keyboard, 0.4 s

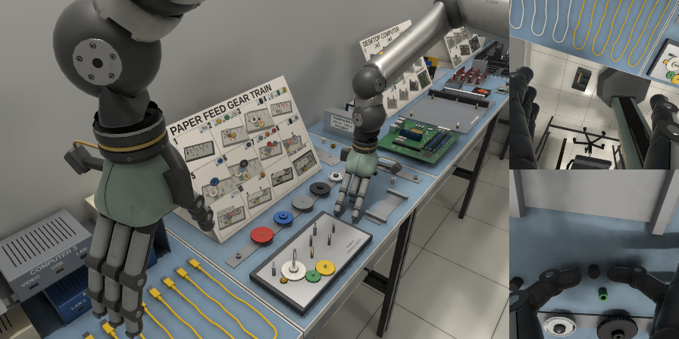R 248 621 792, -1 100 -3, -52 -3 -85, 25, tips 0 -22 129, 23 99 132, 0 21 130, -23 101 131. L -114 305 287, 0 100 0, 49 0 87, 126, tips 0 76 145, 23 -74 147, 0 -74 147, -23 -74 147. Base. Camera 1426, -3 55 84, 100 5 0

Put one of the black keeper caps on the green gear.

R> f2 s1
